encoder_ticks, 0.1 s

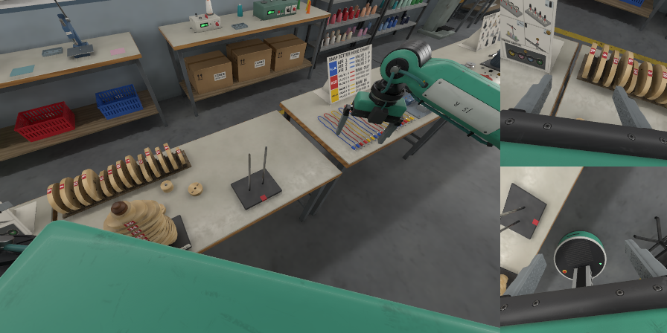R joints 83 41 -76 97 -94 100 -120, 611 -209 1234, 0 0 -100, -9 -100 0, 110. L joints 37 121 -106 108 -33 -28 -20, 182 828 1093, 47 61 -64, 79 -62 -1, 85. Torso joints 853. Base. Camera 126 18 1636, 59 13 -80, 22 -98 0
2990,2514,1189,3152,977,3186,681,110,2470,3424,847,3272,1674,1728,1821,85,853,0,0,2048

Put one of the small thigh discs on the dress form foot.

2990,2514,1189,3152,977,3187,681,110,2490,3365,788,3256,1654,1669,1841,85,853,0,0,2048
